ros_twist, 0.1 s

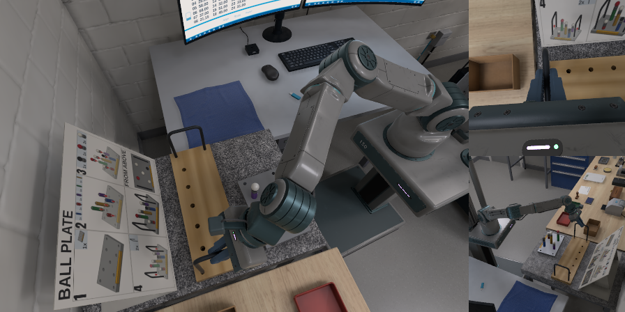R 796 107 1084, 59 -6 -80, -10 -99 0, 9. Camera 793 221 1643, -20 -49 -85, -92 40 -2

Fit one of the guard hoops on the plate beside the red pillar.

twist: {linear: {x: -0.178, y: 0.005, z: 0.011}, angular: {x: 0.01, y: 0.03, z: 0.09}}
gripper: {position: 0.000}
